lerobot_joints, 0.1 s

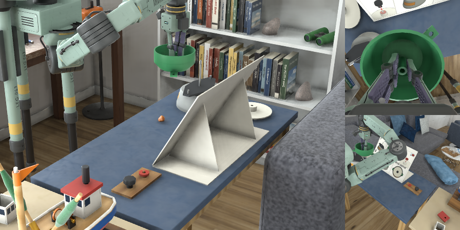R joints 35 115 -64 114 -56 101 -77, 547 190 237, 0 0 -100, -26 -97 0, 16. Torso joints 568. Base. Camera 1509 -1378 862, -48 77 -42, 85 53 1
{"j1.pos": 35.1, "j2.pos": 115.2, "j3.pos": -63.9, "j4.pos": 113.7, "j5.pos": -55.9, "j6.pos": 101.3, "j7.pos": -77.1, "grip.pos": 14, "t1.pos": 568.1, "forward.pos": 0.0, "left.pos": 0.0, "turn_left.pos": 0.0}

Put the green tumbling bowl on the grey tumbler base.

{"j1.pos": 33.3, "j2.pos": 116.4, "j3.pos": -65.2, "j4.pos": 112.4, "j5.pos": -55.7, "j6.pos": 100.4, "j7.pos": -74.4, "grip.pos": 0, "t1.pos": 568.1, "forward.pos": -0.1, "left.pos": 0.0, "turn_left.pos": 0.0}
